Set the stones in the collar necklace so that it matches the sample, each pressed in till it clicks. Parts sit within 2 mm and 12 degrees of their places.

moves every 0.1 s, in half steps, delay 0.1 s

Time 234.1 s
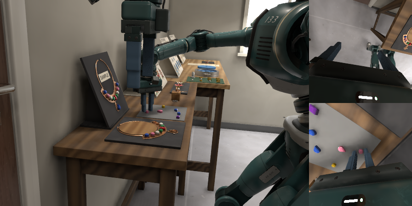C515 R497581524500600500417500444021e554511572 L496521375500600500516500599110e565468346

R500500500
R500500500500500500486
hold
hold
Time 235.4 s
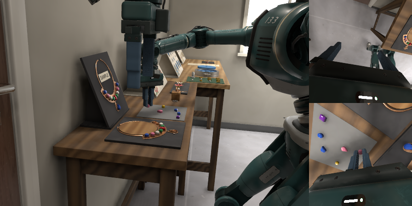C515 R498573520500600500417499444012e553507571 L496521375500600500516500599110e565469346

R523494415
R524498411
R524504411
R523508419e473504450
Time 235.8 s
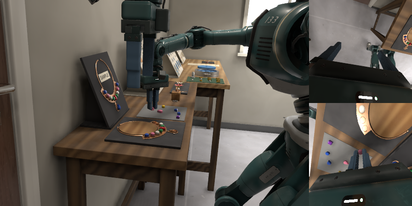C515 R503572502500600500417500444012e547508563 L496521375500600500516500599110e565468346

R520510431e478502455
R515510450
R510510468
R504506484
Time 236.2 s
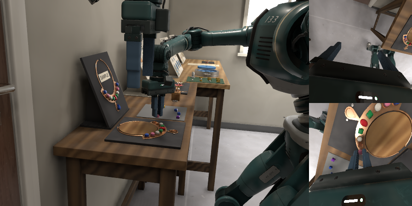C515 R507574487500600500417500444012e543509554 L496521375500600500516500599110e565468346

hold
hold
hold
R500510502
R501518502
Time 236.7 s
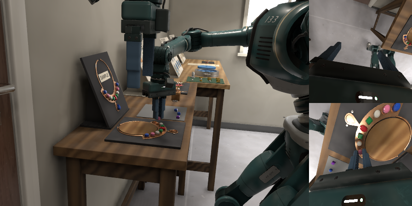C515 R508575485500600499417500444012e542510553 L496521375500600500516500599110e565468346

R502520500
R500514500
R500510500
R500510500
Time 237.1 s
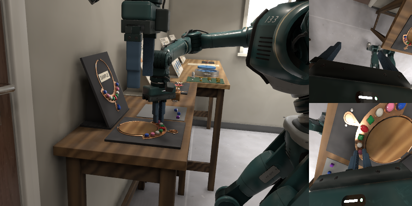C515 R508578486500600500417500444012e542511552 L496521375500600500516500599110e565468346

R500510500
R500512500
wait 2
R500506500
R500502500
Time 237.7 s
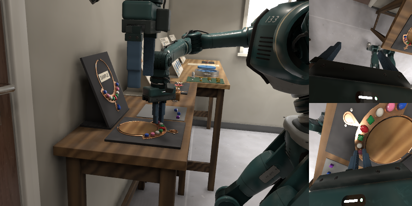C515 R508579486500600499417499444012e542512552 L496521375500600500516500599110e565468346

R500498500
R500494500
hold
hold
